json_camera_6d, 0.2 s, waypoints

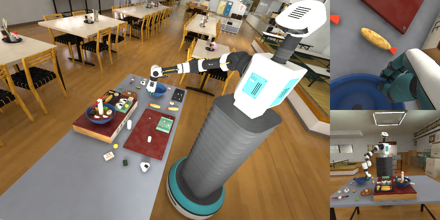R -102 -147 1356, -2 41 91, -33 86 -39, 0, tips 16 43 123, 21 54 126, 4 52 125, -13 47 121, -28 50 109. Base. Camera 1602, 17 -75 -64
{"arm": {"position": [-0.102, -0.147, 1.356], "rotation": [0.944, 0.310, -0.112, -0.329, 0.860, -0.391], "gripper": 0.000, "thumb": [0.016, 0.043, 0.123], "index": [0.021, 0.054, 0.126], "middle": [0.004, 0.052, 0.125], "ring": [-0.013, 0.047, 0.121], "little": [-0.028, 0.050, 0.109]}, "base": [0.000, 0.000, 0.000]}

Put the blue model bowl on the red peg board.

{"arm": {"position": [-0.104, -0.140, 1.314], "rotation": [0.909, 0.369, -0.194, -0.416, 0.831, -0.368], "gripper": 0.000, "thumb": [0.021, 0.078, 0.102], "index": [0.019, 0.031, 0.114], "middle": [0.005, 0.042, 0.120], "ring": [-0.012, 0.044, 0.119], "little": [-0.028, 0.050, 0.109]}, "base": [0.000, 0.000, 0.000]}
